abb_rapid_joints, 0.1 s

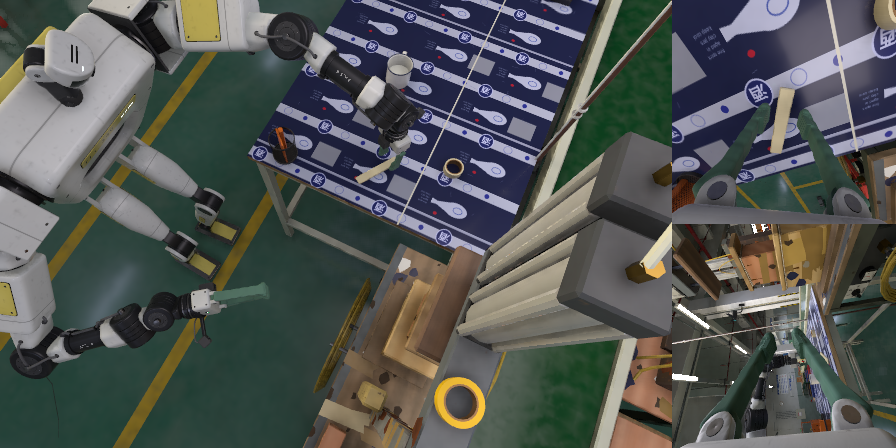R joints 44 43 -27 125 -10 -18 -43, 633 -157 185, 79 61 0, 0 0 -100, 26. L joints 131 17 -135 41 -68 37 -6, 745 391 50, 0 0 -100, 84 -54 0, 44. Torso joints 410. Camera 890 -232 1223, -16 29 -95, 89 45 -1
T_ROB_R: MoveAbsJ [43.7,42.7,-27.1,124.6,-9.5,-17.6,-42.7], vmax, fine, tool0;
T_ROB_R: g_MoveTo 25.7;
T_ROB_L: MoveAbsJ [131.1,17.5,-134.7,40.9,-68.2,37.5,-6.1], vmax, fine, tool0;
T_ROB_L: g_MoveTo 44.4;
Set_torso [409.8];

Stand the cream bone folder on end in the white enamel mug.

T_ROB_L: MoveAbsJ [130.0,17.4,-134.6,40.4,-67.5,37.2,-5.9], vmax, fine, tool0;
T_ROB_L: g_MoveTo 41.3;
